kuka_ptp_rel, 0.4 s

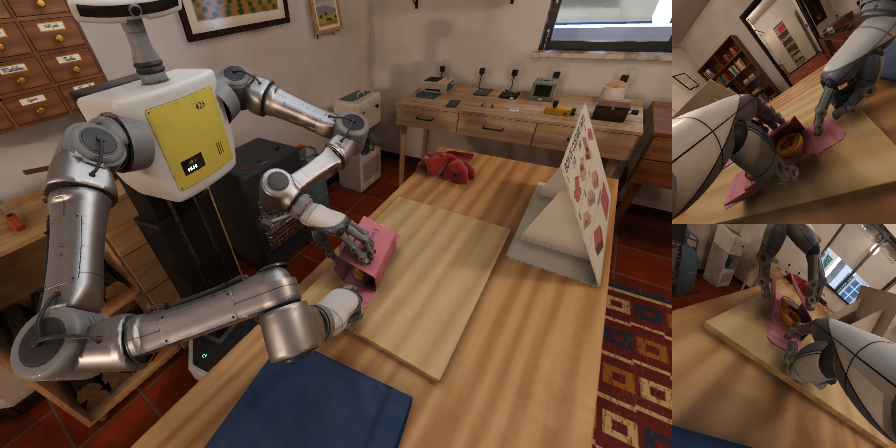R joints 38 52 -35 98 99 -62 -48, 625 -205 -1, 4 22 -97, 16 96 23, 0, tips 27 86 102, 32 126 127, 5 44 71, -11 41 63. L joints 69 22 -89 116 11 -102 107, 574 -78 61, 35 0 -94, -94 0 -35, 76, tips 14 -21 135, 25 -113 134, 7 -114 135, -11 -114 131. Torso joints 730. Base. Camera 824 -561 581, -38 70 -61, 90 42 -8

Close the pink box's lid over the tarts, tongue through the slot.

L: PTP_REL {A1 0.97, A2 7.62, A3 -3.04, A4 3.73, A5 -3.38, A6 13.85, A7 -5.94}
L: GRIP(75.2)
L: SET_thumb({thumb_x 0.0, thumb_y 0.7, thumb_z -1.0})
